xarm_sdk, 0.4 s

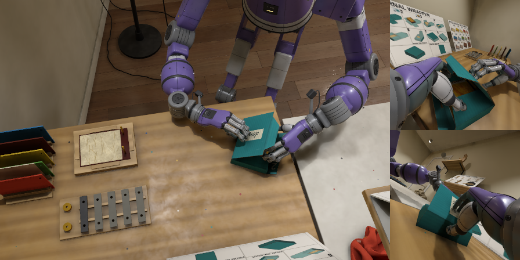R 489 63 875, 9 82 -56, 6 56 83, 50, tips 15 14 125, 21 79 125, 4 79 125, -13 79 122. L 481 151 883, 7 -71 -70, -99 4 -15, 82, tips 15 1 125, 21 -95 125, 4 -96 125, -13 -97 121. Base. Camera 1033 138 1902, -43 -18 -88, -40 92 0
right.set_servo_cartesian([489.3, 63.2, 875.0, 124.1, -0.1, 173.6])
right.set_gripper_position(439)
right.move_thumb(15.4, 14.2, 124.6)
right.move_index(21.0, 79.2, 124.9)
right.move_middle(3.6, 78.5, 125.3)
right.move_ring(-12.7, 79.4, 121.8)
left.set_servo_cartesian([481.2, 150.7, 883.3, -168.0, -44.2, -101.0])
left.set_gripper_position(724)
left.move_thumb(15.5, 1.2, 124.7)
left.move_index(20.8, -95.2, 125.4)
left.move_middle(3.6, -96.0, 125.2)
left.move_ring(-12.5, -97.4, 121.3)
base.move(0.0, 0.0, 0.0)

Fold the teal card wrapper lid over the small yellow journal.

right.set_servo_cartesian([489.4, 63.4, 874.4, 124.2, -0.1, 173.6])
right.set_gripper_position(433)
right.move_thumb(15.4, 14.3, 124.6)
right.move_index(21.1, 77.9, 124.6)
right.move_middle(3.6, 78.6, 125.3)
right.move_ring(-12.7, 79.6, 121.9)
left.set_servo_cartesian([481.4, 157.7, 886.1, -168.0, -44.1, -101.0])
left.set_gripper_position(756)
left.move_thumb(15.0, 4.5, 124.8)
left.move_index(20.9, -98.1, 125.4)
left.move_middle(3.6, -98.1, 125.2)
left.move_ring(-12.6, -98.5, 121.4)
base.move(0.1, -0.1, 0.0)
